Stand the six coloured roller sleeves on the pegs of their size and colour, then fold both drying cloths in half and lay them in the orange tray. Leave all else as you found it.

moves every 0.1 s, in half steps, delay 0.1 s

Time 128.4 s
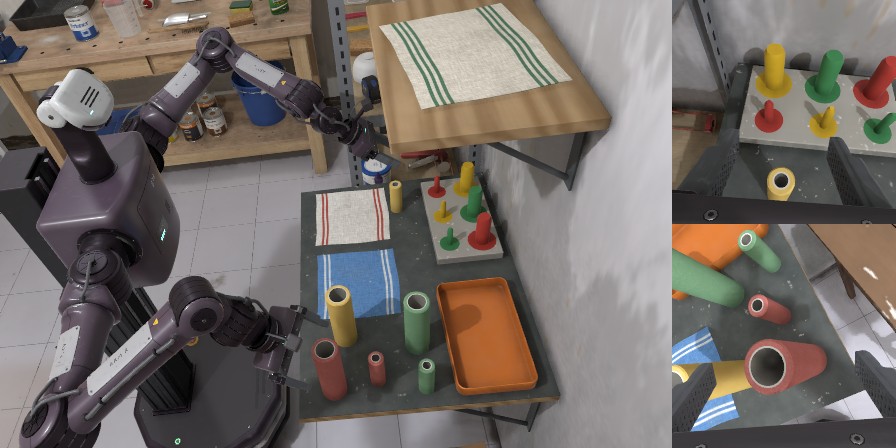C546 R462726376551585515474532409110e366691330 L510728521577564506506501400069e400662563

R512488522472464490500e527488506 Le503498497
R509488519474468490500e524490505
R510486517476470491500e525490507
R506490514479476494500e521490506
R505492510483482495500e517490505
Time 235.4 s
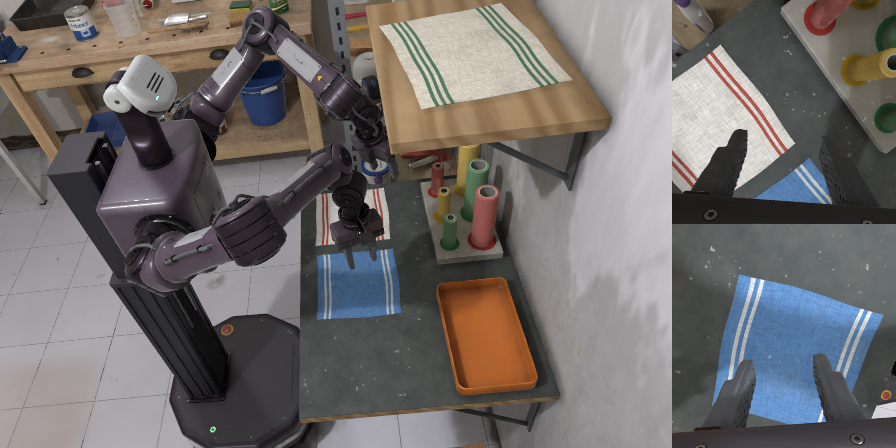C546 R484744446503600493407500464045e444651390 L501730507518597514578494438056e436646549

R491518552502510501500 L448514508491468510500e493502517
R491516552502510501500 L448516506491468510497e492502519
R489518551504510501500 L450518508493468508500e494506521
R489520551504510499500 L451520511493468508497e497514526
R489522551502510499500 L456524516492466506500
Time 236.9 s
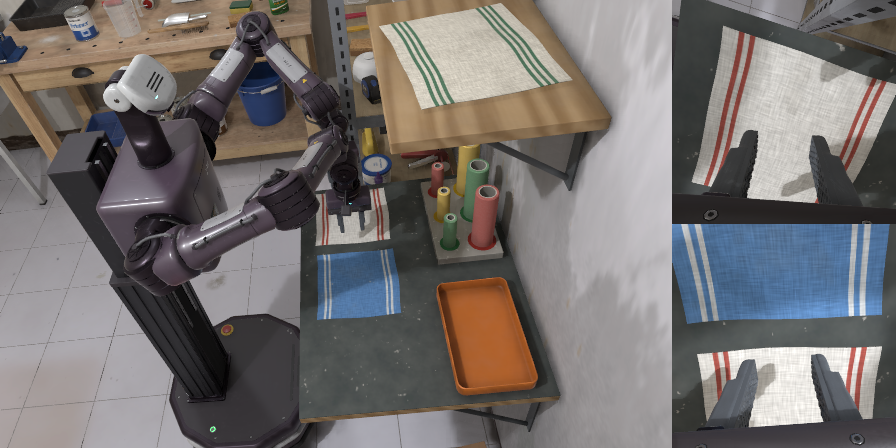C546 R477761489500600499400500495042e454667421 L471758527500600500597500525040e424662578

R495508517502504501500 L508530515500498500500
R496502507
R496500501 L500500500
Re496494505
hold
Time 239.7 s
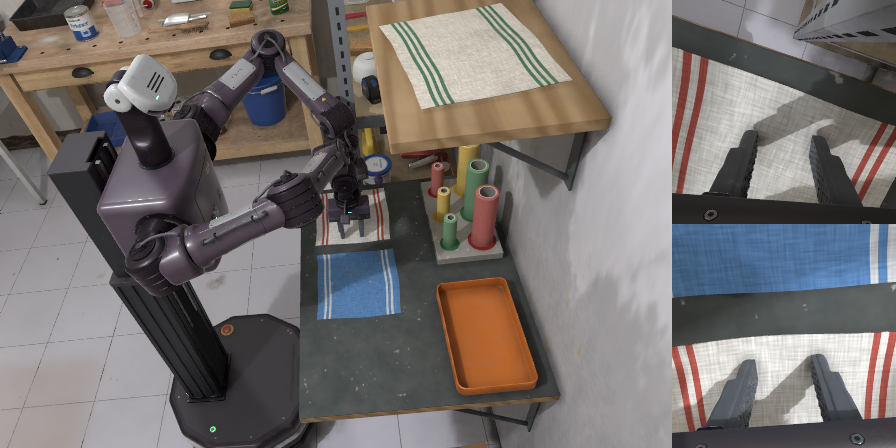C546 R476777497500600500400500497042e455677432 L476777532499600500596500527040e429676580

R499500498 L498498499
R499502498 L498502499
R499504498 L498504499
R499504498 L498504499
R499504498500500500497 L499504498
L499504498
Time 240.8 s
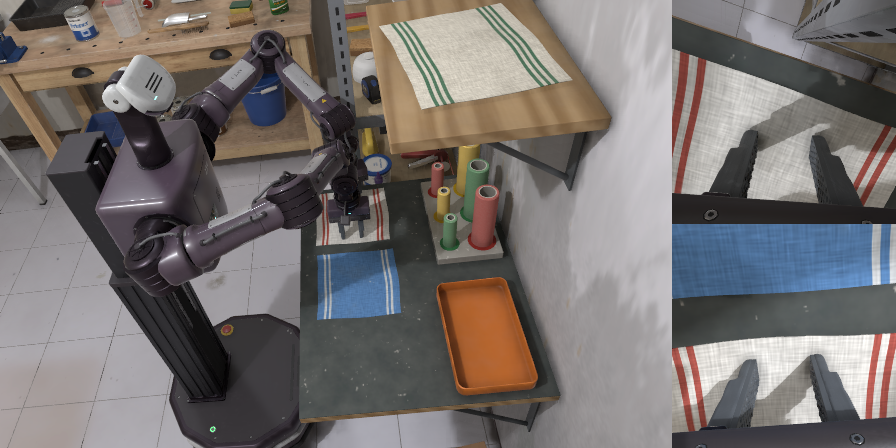C546 R476778497500600500400500497040e455678432 L475778532500600500596500527040e429677580

hold
R499504498500500500494
hold
hold
L498504499500500500496
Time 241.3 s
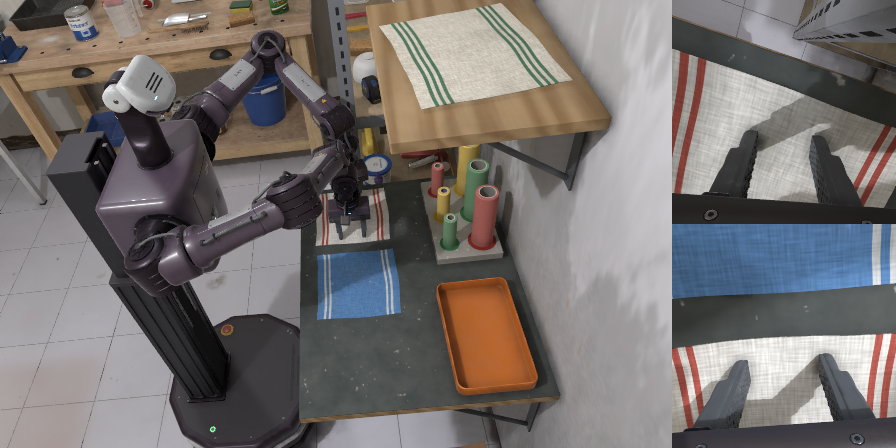C546 R476778497500600500400500497053e455678432 L475778532500600500596500527040e429677580

hold
L499504498500500500496
hold
hold
L498504499
R499504498500500500493 L498504499500500500495
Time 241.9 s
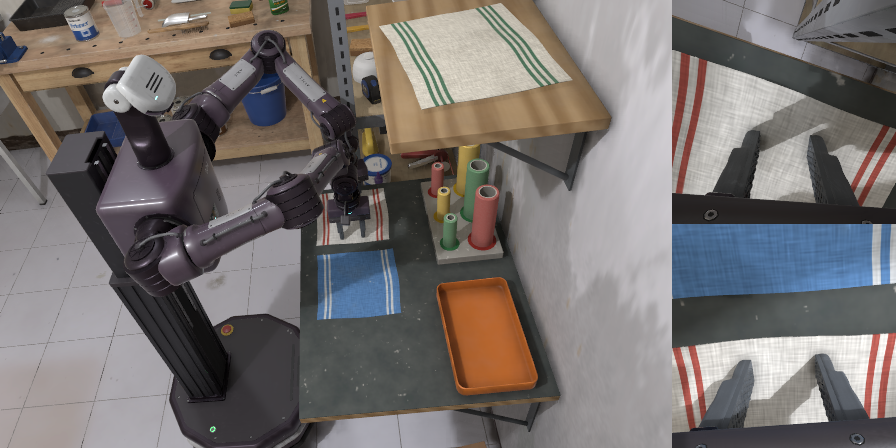C546 R476778497500600500400500497048e455677432 L476778532500600500596500527037e429677580

hold
hold
R499504498500500500504
hold
hold
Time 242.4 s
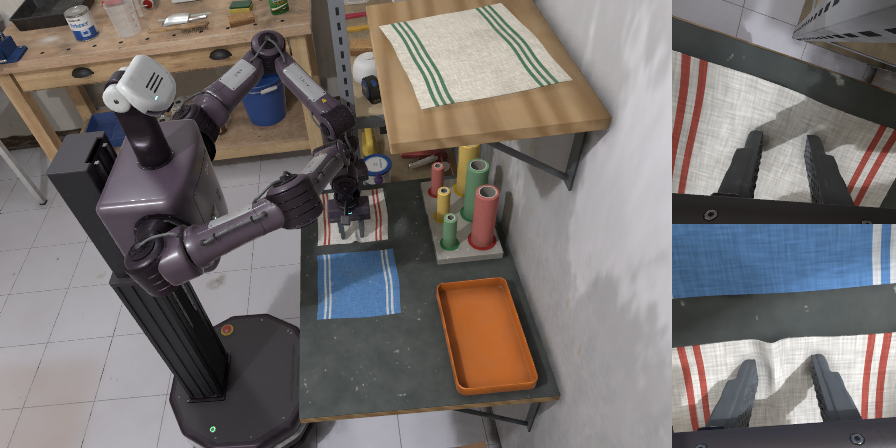C546 R476778497500600500400500497042e455677432 L476778532500600500596500527033e429677580

R499504498500500500493 L498504499500500500496
hold
hold
R497504497500500500504
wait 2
R499504498500500500494 L496504499500500500495
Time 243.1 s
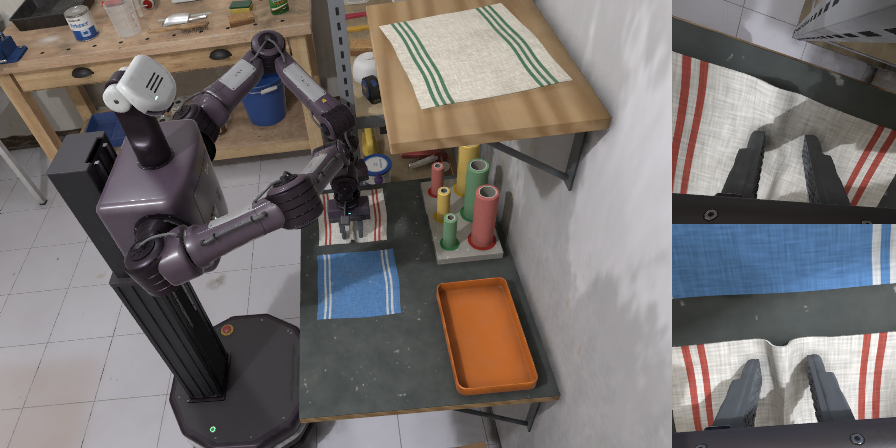C546 R476778497500600500400500497036e455677432 L476778532500600500596500527029e429677580

hold
hold
hold
hold
hold
R499506498500500500493 L498506499500500500495
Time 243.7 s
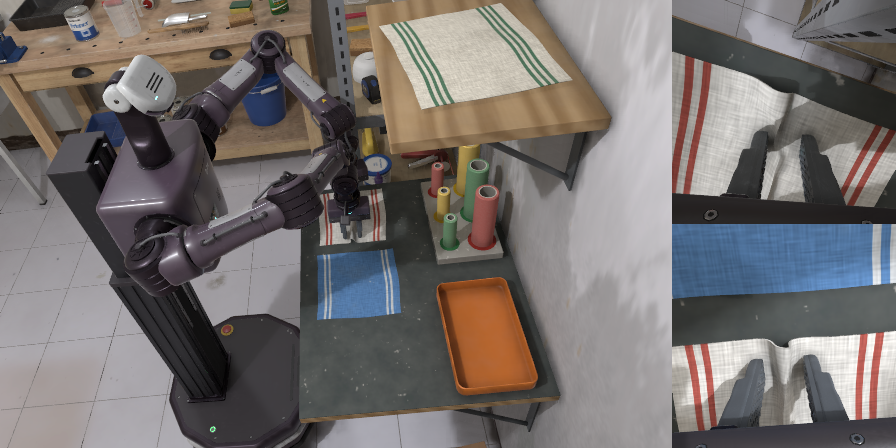C546 R476778497500600500400500497030e455677432 L476778532500600500596500527025e429677580

hold
R497504497 L498504499
hold
R499504498
hold
R499504498500500500495 L496504499502500501496
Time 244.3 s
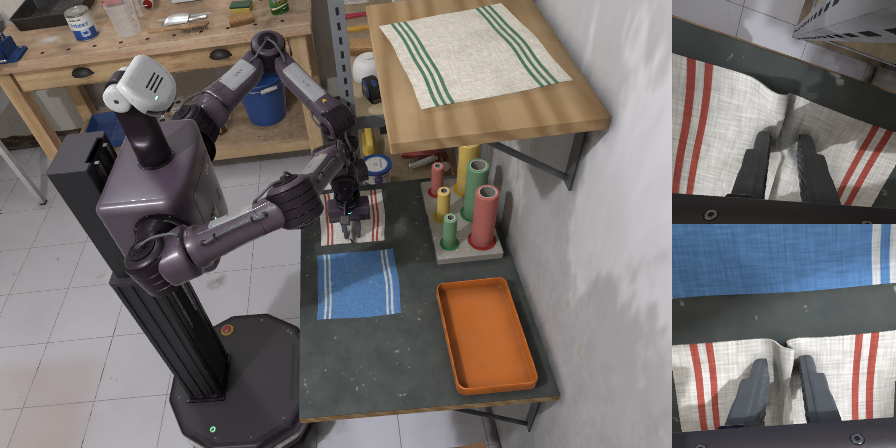C546 R476778497500600500400500497024e455678432 L476778532500600500596500527021e429677580

hold
hold
hold
hold
hold
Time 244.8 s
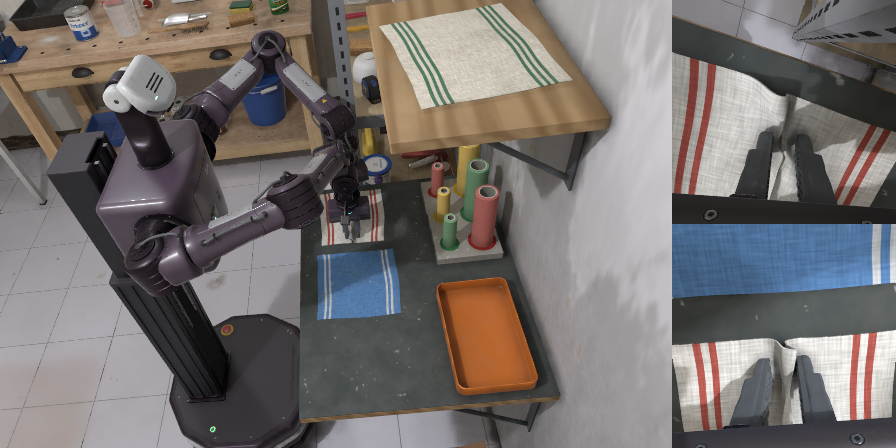C546 R476778497500600500400500497019e455678432 L476778532500600500596500527017e429677580

R499506498500500500493 L498506499500500500495
hold
R497504497 L498504499
hold
R499504498
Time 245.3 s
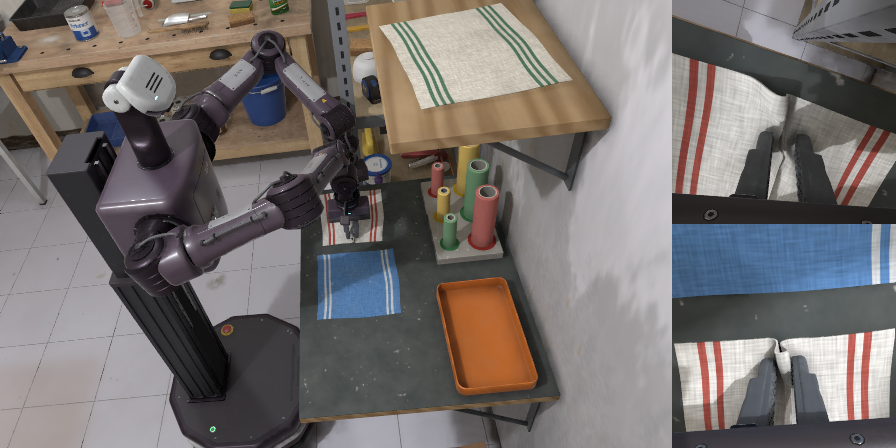C546 R476778497500600500400500497013e455678432 L476778532500600500596500527013e429677580

hold
R499504498500500500494 L496504499500500500494
R499504498500500500494 L496504499500500500494
R499504498500500500494
hold
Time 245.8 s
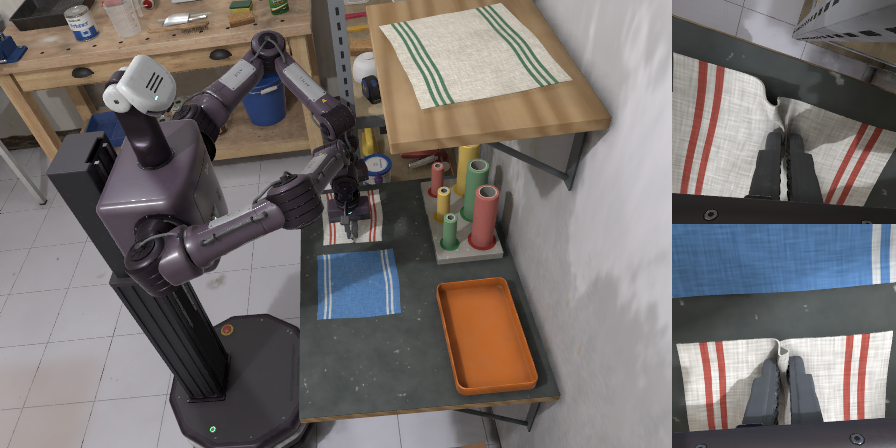C546 R476778497500600500400500497006e455678432 L476778532500600500596500527005e429677580

L496506499
hold
L496504499
R497506497500500500490
L496504499500502500495
R497504497
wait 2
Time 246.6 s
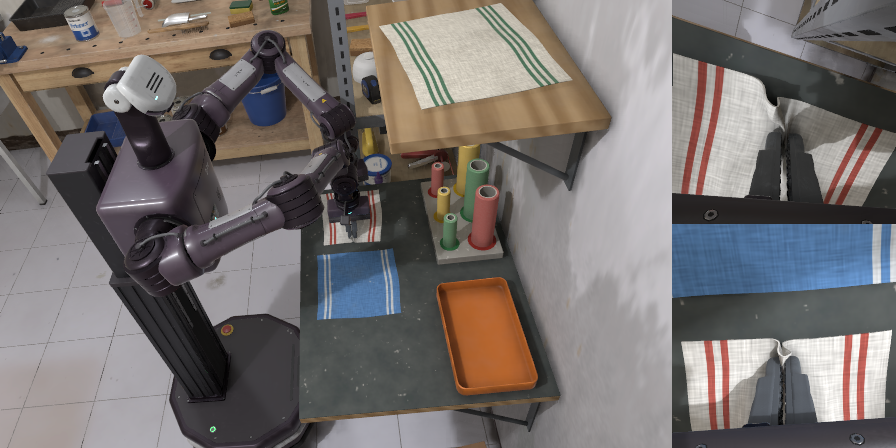C546 R476778497500600500400500497002e455678432 L476778532500600500596500526005e429677580

hold
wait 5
R497498497 L496498499
R497490497 L496490501
R497476497 L496476501
R497464497 L496462499
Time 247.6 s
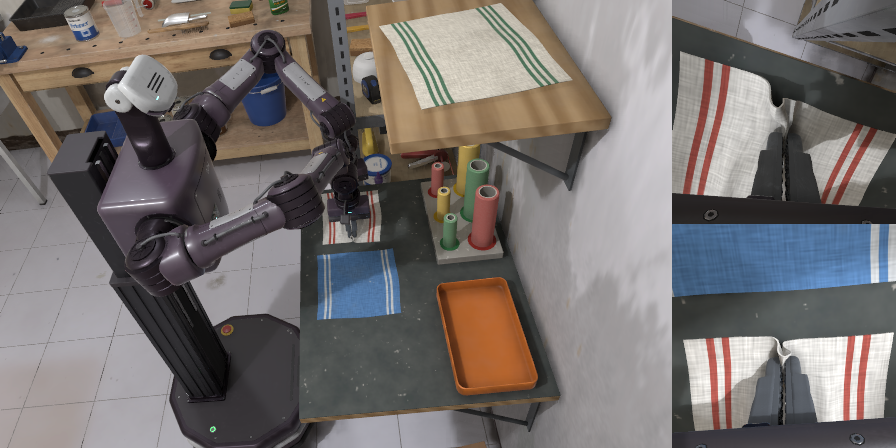C546 R476777497500600500400500497002e455677431 L475777532500600500596500526002e428677581

R495460494 L497460497
R497458495 L497462497
R499460498 L498462499
R499462498 L496460501
R495464496 L496460499
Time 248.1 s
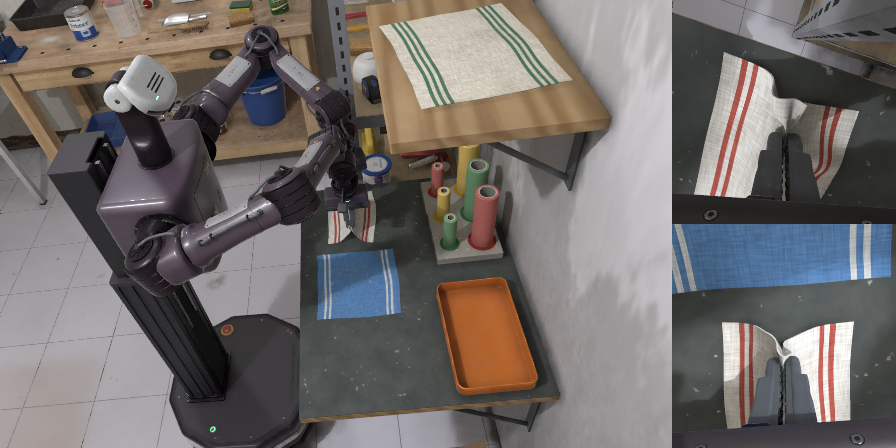C546 R476766497500600500400500497002e454672429 L475766532500600500596500526002e426673582

R495462494 L499462498e500480492
R496464491 L500462494
R498466487 L499464489
R499466483e492476491 L498466485
R497468480e488468490 L497466482e507476483
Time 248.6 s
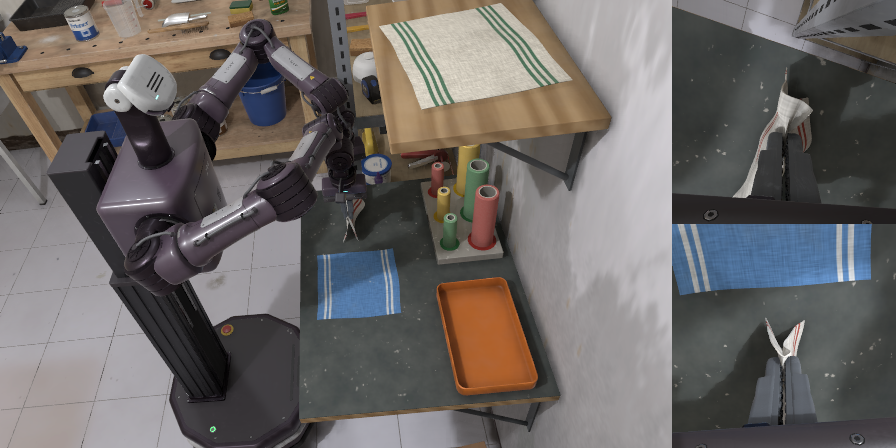C546 R475756495500600500400500497002e453666427 L475756531500600500596500526003e424669581

R497468476e487466488 L497468476e508466479
R498470472e490472483 L498468472e511470478
R501472469 L498472472e510478480
R501474469 L498474470e508476479
R498476470 L498478470e510472474
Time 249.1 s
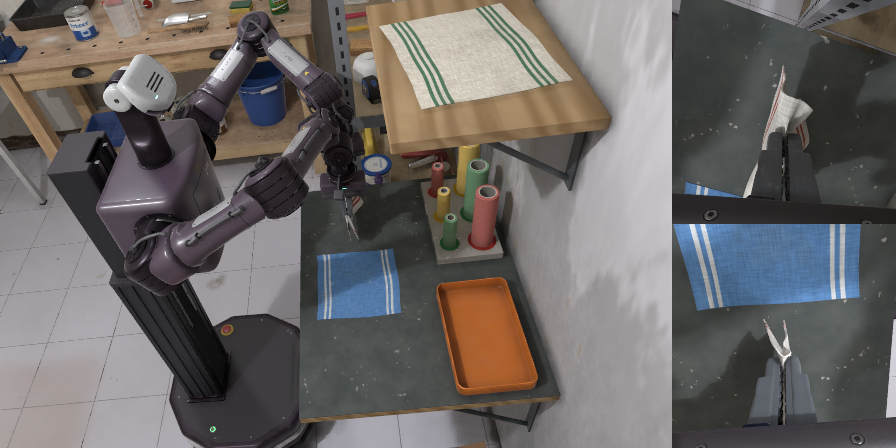C546 R476748489500600500400500497002e451658421 L475748524500600500596500526003e425662577

R498478470 L498480470e512476474
R498482477 L497484476
R496488484 L498488487
L497494495
L499496498
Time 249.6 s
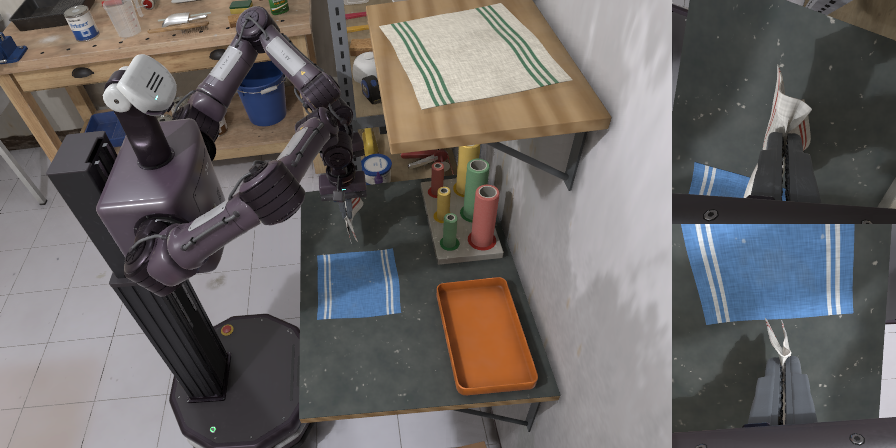C546 R476744483500600500400500497002e450655415 L475744518500600500596500526003e427657573

hold
hold
hold
hold
hold
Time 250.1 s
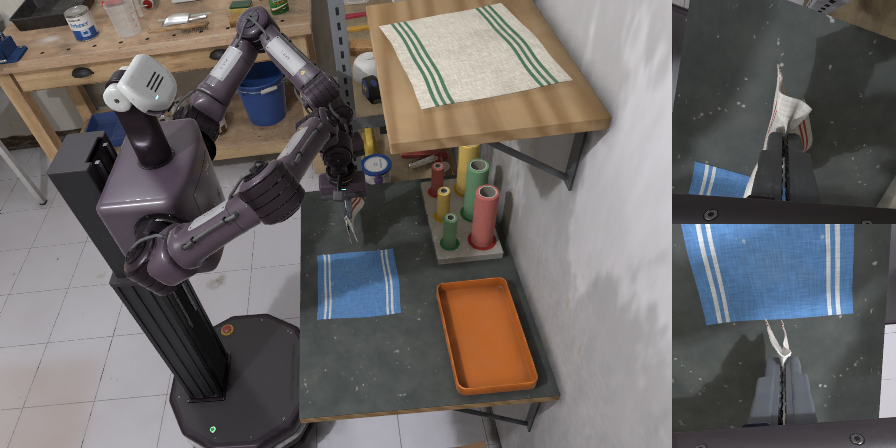C546 R476744483500600500400500497002e449655415 L475744518500600500596500526002e427656572

hold
hold
hold
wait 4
B500495500
B501483501
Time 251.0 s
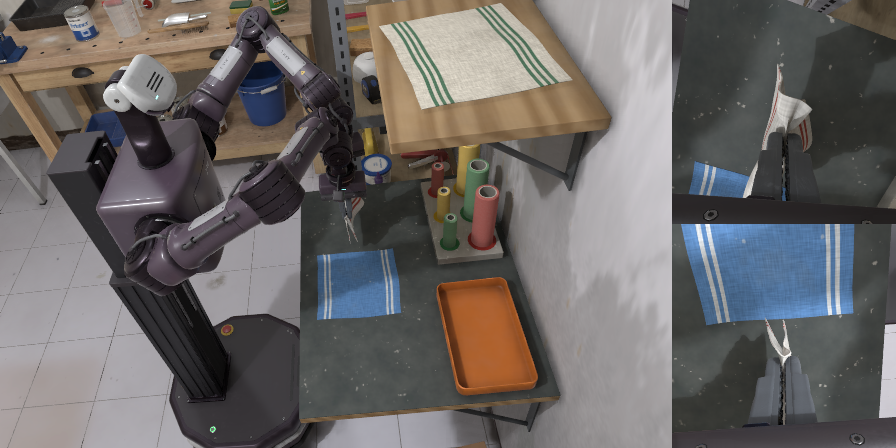C546 R476744483500600500400500497002e449655415 L475744518500600500596500526002e427657572

R498498493 B502470503
B502458504
B502448504
B503442504
B503439505
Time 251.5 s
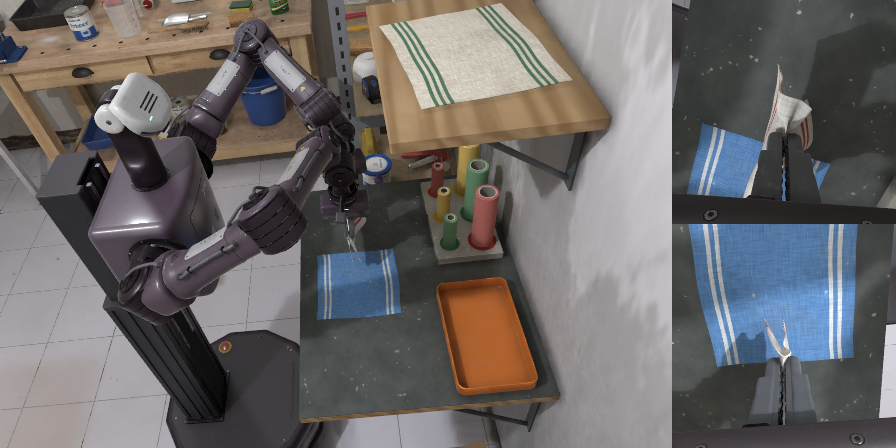C546 R477744463500600500400500496002e451655397 L476744498500600500596500527002e427656555

B503440505
B503443505
B502451504
B502460503
B501472502
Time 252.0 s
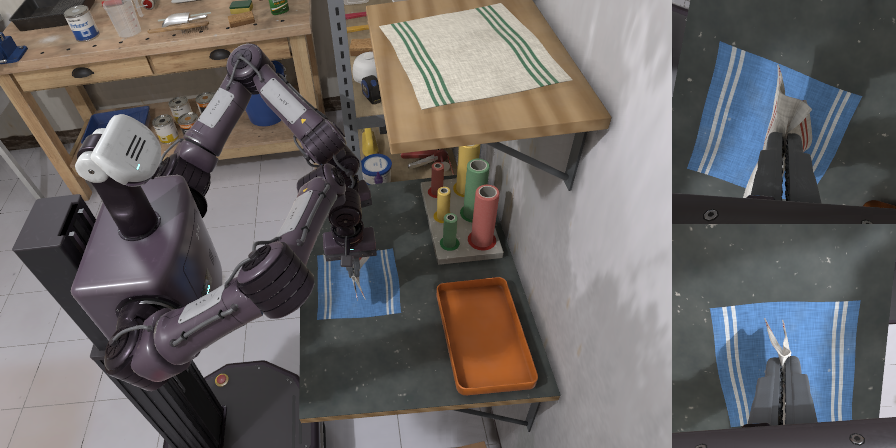C546 R479744434500600501400500494002e455655368 L478744469500600500596500529002e427657525

B501485502
hold
hold
hold
hold
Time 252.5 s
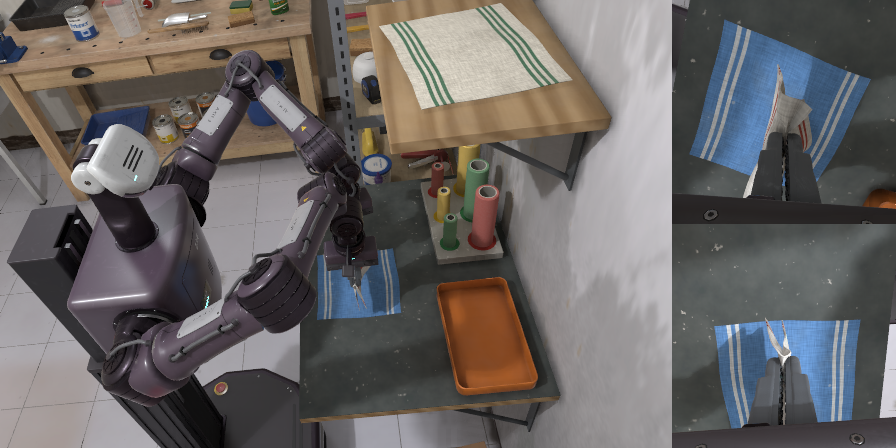C546 R480744430500600500400500494002e456655361 L478744465500600500596500530002e428657517

hold
hold
hold
hold
hold
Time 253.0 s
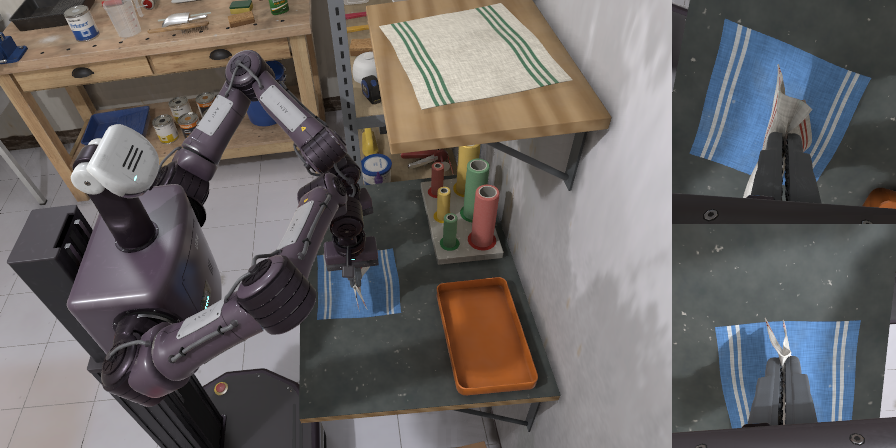C546 R480744429500600500400500494002e456655360 L478744465500600500596500529002e428656517

hold
hold
hold
hold
R509498490501500498500 L509498490501502498500
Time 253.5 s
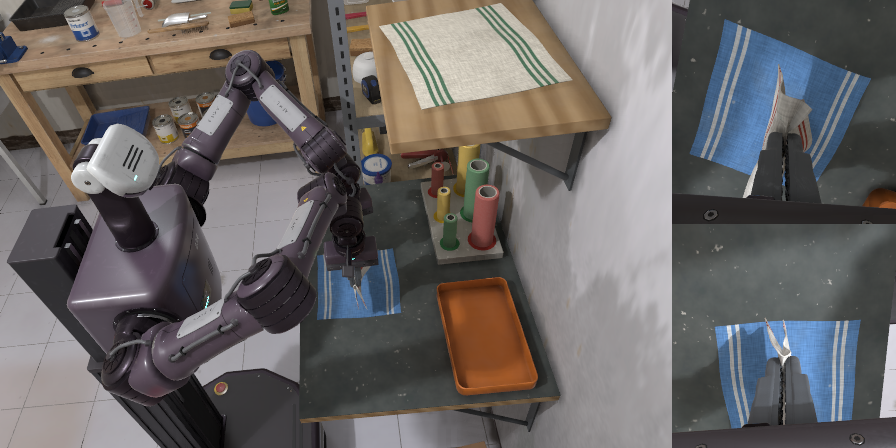C546 R480744429500600500400500494002e456655360 L478744465500600500596500530002e428656517

R521498479500500494500 L520498481502504494500
R537500467501500490500 L537498467503506490500
R548500458501500488500 L548498458501508488500
R553498455501502488500 L553496453502510486500
R555498456500502485500 L555494454502510486500
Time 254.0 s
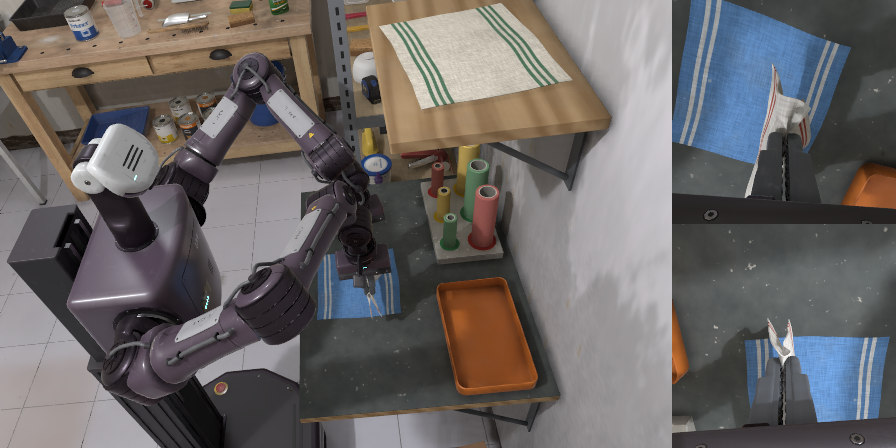C546 R489744422507600501400507494002e456654355 L487744457507600501597493524002e433655511

R555496454500500485500 L553494453502510486500
R555492454500500485500 L551496452502510486500e530492448
R556492452500502485500 L550500450502510486500
R553494453502502486500e495496476 L554500451504510485500
R553496453502500486500 L557500454504510487500
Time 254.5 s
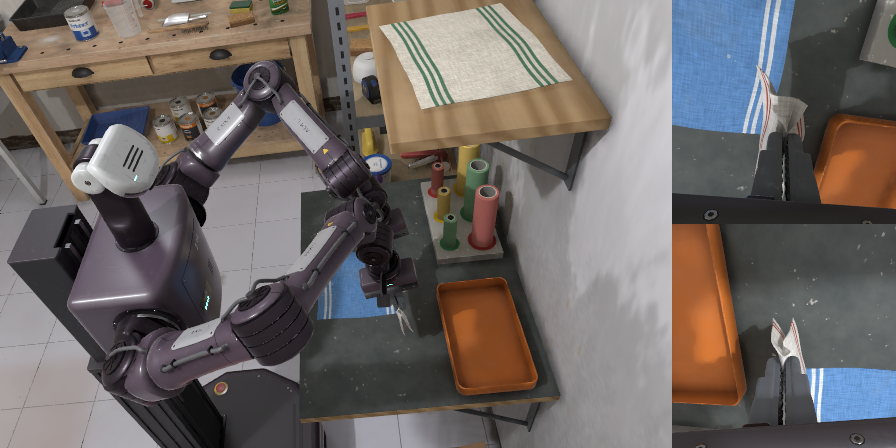C546 R505743410520598501402520496002e455654347 L503743444520598502597480515002e441654499

R557494456500500485500 L560498459502510486500
R559494461500502485500 L561498464502508486500
R560498467500502487500 L560498467502508486500
R561502470500500487500 L561500470502506486500
R562504472501500488500 L564502475501506488500
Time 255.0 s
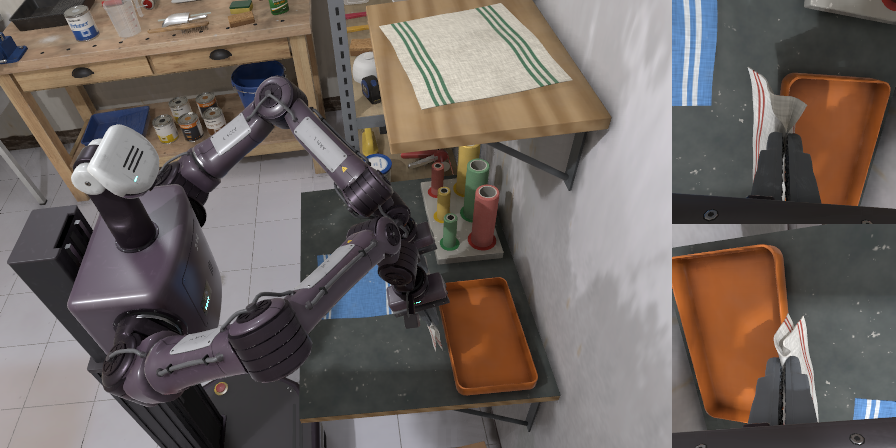C546 R522742399532595501405532496002e455655342 L520743434531595503595469506003e448656486

R566504475501502488500 L564502479500504487500e520516454
R568504482501500488500 L567504484500502487500
R566504488500500487500 L568506487501502490500
R565504490499500489500 L568506489501502490500
R567506492501500490500 L569504491501500490500
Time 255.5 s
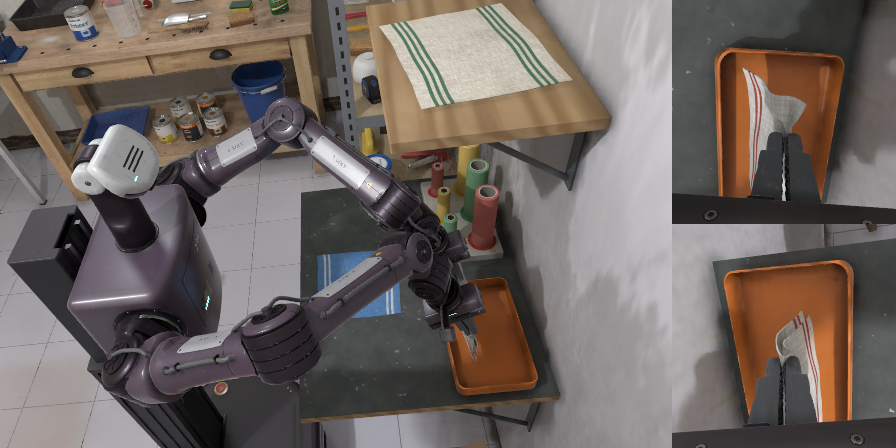C546 R541744394541591502409541497002e458659343 L539745428540591502591460503003e453661474

R567508492501500490500 L569502493499500489500
R567508492501500490500e522548531 L566504494501500490500
R565506492501500490500e522554531 L564506494501500490500e515564442
R548506493500500492500e516542530 L547504495500500492500e512560453
R528502496500500494500 L525504501500500494500e507542469
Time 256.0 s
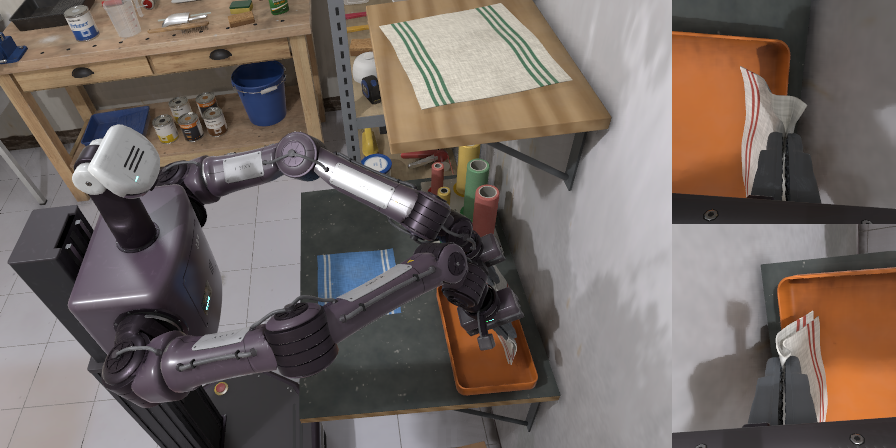C546 R560746391548588503412548497002e463669350 L558747426548588502588452503003e457672460

R511496499 L508498502
hold
hold
hold
hold
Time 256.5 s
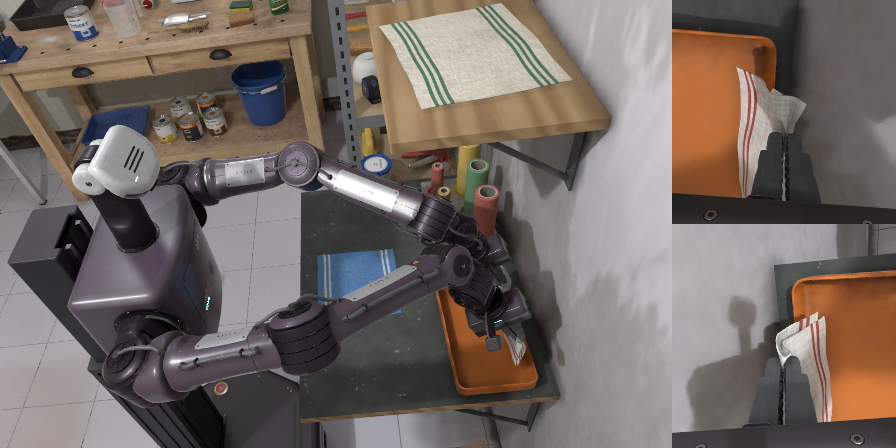C546 R563746391550587503414550497002e463672352 L561747426550587502587450502003e458677457

L495500503
R496498501 L494500505
R494500505 L491500508
L491500508
hold
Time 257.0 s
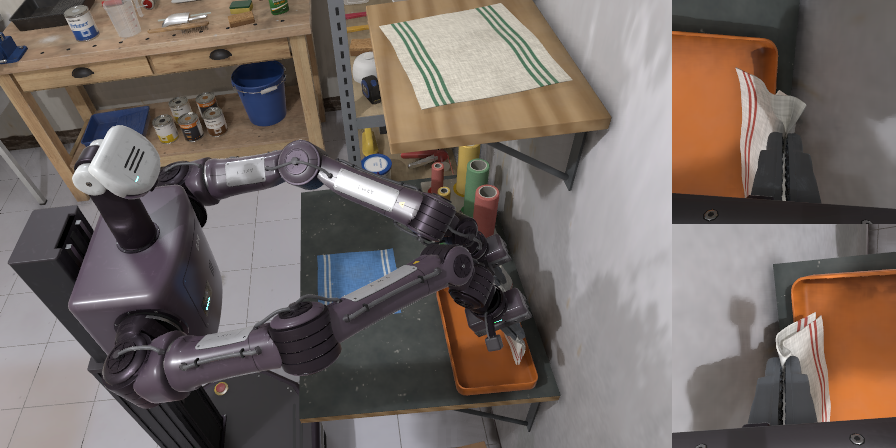C546 R563747392550587503413550497002e463672352 L561747427549587502587450502003e458676458

hold
hold
hold
hold
hold
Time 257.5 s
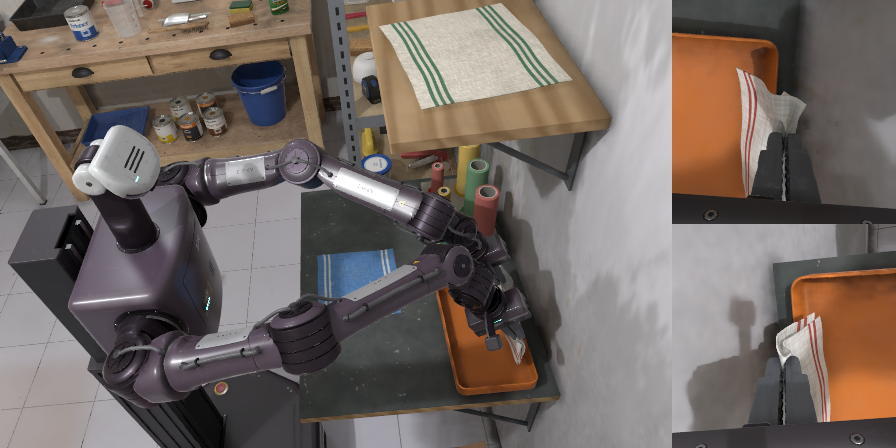C546 R563747392550587503413550497002e463672353 L561747427549587502587451502003e458676458

hold
hold
hold
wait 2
R498502499 L497502503
R500508500 L499508504
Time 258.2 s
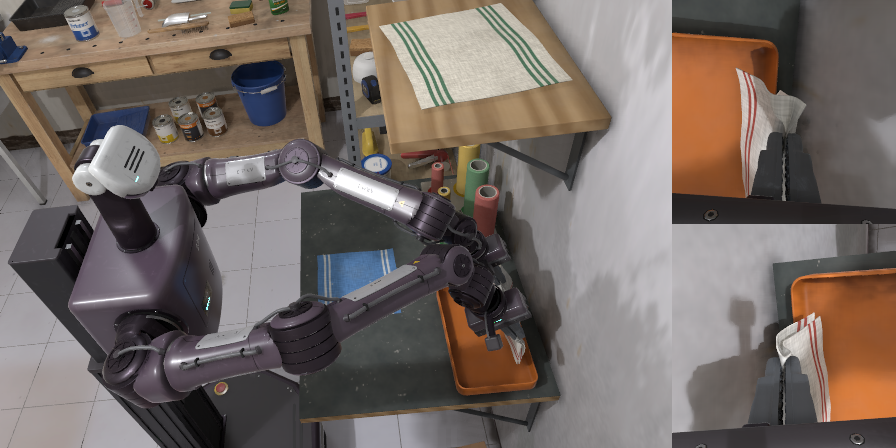C546 R563747392550587503413550497002e463672353 L561747427549587502587451502003e458676458

R504514499 L503516503
R506518500 L505518504
R504520499 L501520502
R500522500 L497522503
R496520501 L494520505501498498500
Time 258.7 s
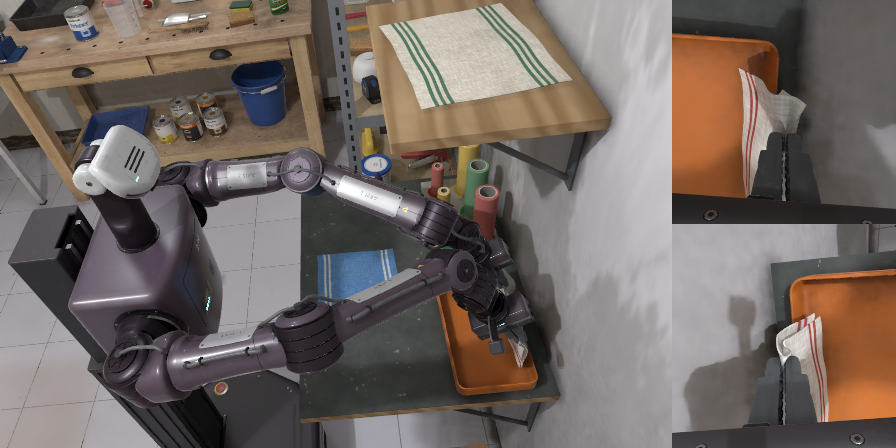C546 R564751392550587503413550497002e464675355 L563752427549587502587451502003e459680456

R492518500499500498500 L490520505
R487518500 L486522504501500496500
R485518500501500498500 L485522502
R484520497501500496500 L485520502
R482520497 L483518501501500498500
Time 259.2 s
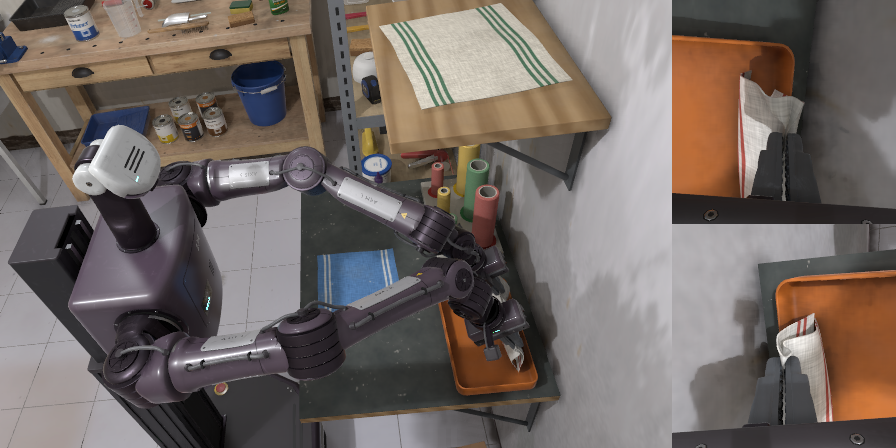C546 R563757392551586502414551497002e465677353 L561758427551586503586449503003e459682459

R482518497 L483516501
R482514499499500498500 L482514503
R482512499 L480514503499500498500
R480512498501502498500 L479514502
R479514500501502498500 L480512503501500498500
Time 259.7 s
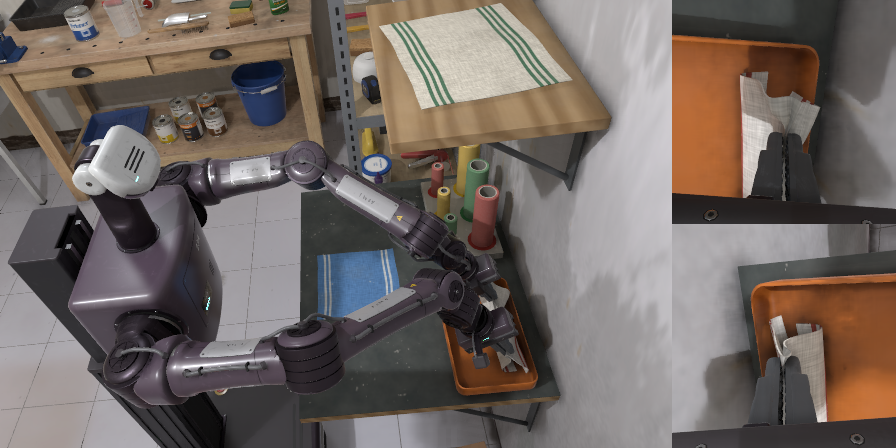C546 R559762392553585502415553497002e465678348 L557763427552585502585448503003e460682464

R480514498 L480512503
R480512498499500498500 L479512502501500498500
R480512498e500516485 L479512502501500496500
R480512498501500498500 L481514501
R480516496501500498500 L481516501501500498500
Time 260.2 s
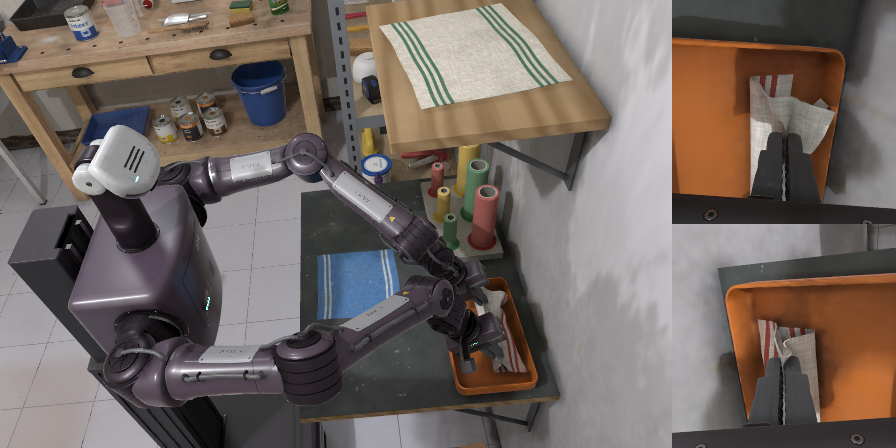C546 R554766392554584502416554497002e464679343 L552767427554584502584446502003e460681469

R482514499 L480514503
R479512500499500498500 L479512502501498498500
R480510498499500496500 L479512500
R480510496 L479512500501500496500
R478510498 L477510500
